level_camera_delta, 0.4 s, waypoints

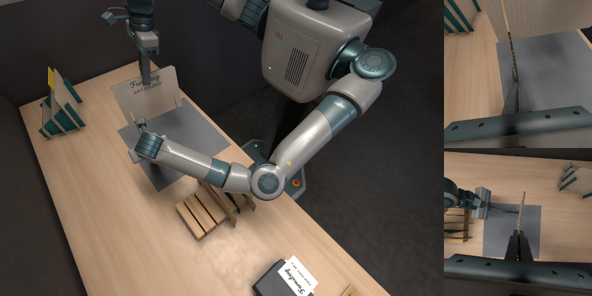R -249 468 599, -18 98 -12, -54 0 84, 3. L -277 713 478, -31 82 48, 84 0 54, 4. Base. Camera 773, 1 82 57, 100 -1 0

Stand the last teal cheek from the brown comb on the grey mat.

R500500500500500500497 L502495498500500500524 B500500500
